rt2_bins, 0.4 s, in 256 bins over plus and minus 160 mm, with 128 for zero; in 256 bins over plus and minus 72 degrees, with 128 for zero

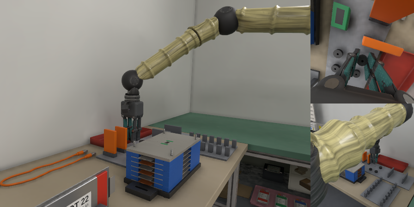R 915 -183 881, -1 0 -100, 96 -29 -1, 25. Base. Camera 596 612 1130, 27 -96 -13, -96 -27 3

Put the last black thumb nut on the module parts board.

0 128 128 125 128 128 128 211 128 128 128
